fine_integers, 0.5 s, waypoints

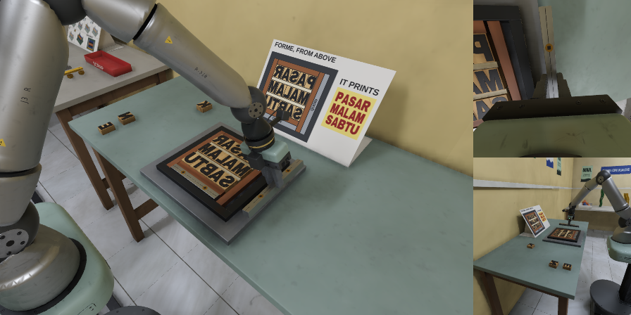R 535 -210 84, 16 -28 -95, -1 -96 28, 20. Base. Camera 112 -468 587, 56 51 -66, 67 -74 -1
53465,-20989,8413,28476,147,2288,1961,0,0,0

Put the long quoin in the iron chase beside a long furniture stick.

53287,-14215,7578,27837,208,2322,854,1,-1,0
